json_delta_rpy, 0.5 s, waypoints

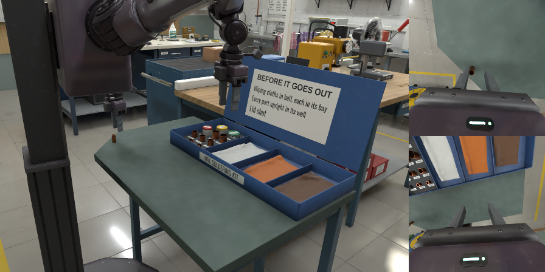R 390 -193 283, -1 0 -100, 0 -100 0, 53. L 183 308 71, 4 1 -100, 14 -99 -1, 36. Base. Camera -146 -984 562, 46 80 -37, 87 -49 3

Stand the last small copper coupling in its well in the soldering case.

{"right": {"position": {"x": 0.5, "y": -0.2, "z": -0.2}}, "left": {"position": {"x": -17.2, "y": 12.4, "z": -10.3}, "rotation": {"roll": -0.1, "pitch": 0.2, "yaw": 0.0}}}
